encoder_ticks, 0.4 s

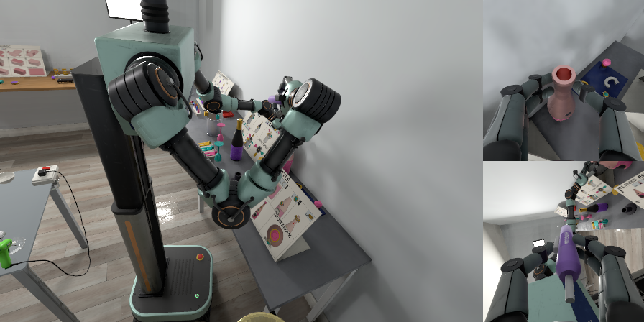R joints 31 9 126 92 -104 159, 404 -42 665, -4 94 -34, -3 -34 -94, 27, tips 0 -22 146, 12 21 147, -12 22 147. L joints 19 31 59 78 -48 24, 656 410 267, 72 -38 -58, -46 -89 0, 27, tips 0 23 146, 12 -22 147, -12 -22 147. Torso joints 933. Base. Camera 213 -673 899, 12 79 -60, 99 -8 10
2403,2152,3487,3089,867,3857,27,0,-22,146,12,21,147,-12,22,147,2268,2397,2718,2934,1504,2323,27,0,23,146,12,-22,147,-12,-22,147,933,0,0,2048

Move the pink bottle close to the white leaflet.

2403,2153,3487,3090,868,3858,12,0,-18,144,12,18,146,-12,17,145,2266,2398,2722,2933,1504,2327,8,0,0,136,12,-4,140,-12,-4,141,934,0,0,2048
